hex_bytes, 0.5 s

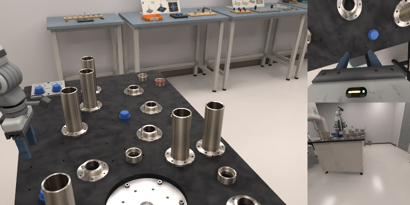R -366 503 674, 8 100 1, 12 0 -99, 58. Base. Camera 1420, 0 46 89, 100 1 0

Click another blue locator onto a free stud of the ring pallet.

80080080080080080078B793800800
